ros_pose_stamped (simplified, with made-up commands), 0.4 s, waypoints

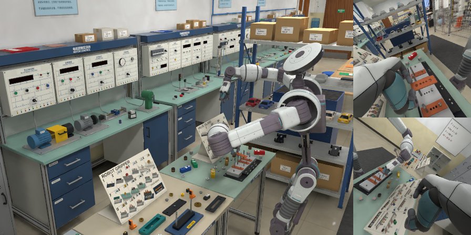R 598 -401 384, 0 0 -100, 17 99 0, 22, tips 24 29 133, 25 88 135, 9 54 92. L 404 -54 118, -21 3 -98, 18 98 -1, 11, tips 24 -35 134, 26 -77 136, 9 -56 78. Base. Camera -56 2101 1169, 37 -86 -34, -92 -40 0
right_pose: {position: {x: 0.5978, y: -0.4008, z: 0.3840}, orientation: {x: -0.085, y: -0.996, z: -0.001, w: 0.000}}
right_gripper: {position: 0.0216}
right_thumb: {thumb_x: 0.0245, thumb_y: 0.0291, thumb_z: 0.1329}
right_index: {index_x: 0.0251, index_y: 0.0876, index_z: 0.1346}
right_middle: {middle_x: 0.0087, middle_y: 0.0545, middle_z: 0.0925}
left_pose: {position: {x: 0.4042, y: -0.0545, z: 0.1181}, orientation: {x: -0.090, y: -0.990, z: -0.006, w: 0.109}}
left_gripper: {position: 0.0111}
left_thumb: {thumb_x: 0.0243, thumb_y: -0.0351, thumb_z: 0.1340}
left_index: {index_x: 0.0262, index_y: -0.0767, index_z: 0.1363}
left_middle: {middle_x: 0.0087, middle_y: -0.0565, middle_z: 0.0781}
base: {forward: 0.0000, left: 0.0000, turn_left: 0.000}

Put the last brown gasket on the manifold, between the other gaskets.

right_pose: {position: {x: 0.5978, y: -0.4007, z: 0.3840}, orientation: {x: -0.085, y: -0.996, z: -0.001, w: 0.000}}
right_gripper: {position: 0.0219}
right_thumb: {thumb_x: 0.0246, thumb_y: 0.0284, thumb_z: 0.1338}
right_index: {index_x: 0.0250, index_y: 0.0876, index_z: 0.1345}
right_middle: {middle_x: 0.0087, middle_y: 0.0538, middle_z: 0.0922}
left_pose: {position: {x: 0.4043, y: -0.0557, z: 0.1143}, orientation: {x: -0.093, y: -0.987, z: -0.019, w: 0.130}}
left_gripper: {position: 0.0000}
left_thumb: {thumb_x: 0.0244, thumb_y: -0.0421, thumb_z: 0.1310}
left_index: {index_x: 0.0273, index_y: -0.0696, index_z: 0.1332}
left_middle: {middle_x: 0.0087, middle_y: -0.0555, middle_z: 0.0789}
base: {forward: 0.0002, left: 0.0002, turn_left: 0.000}
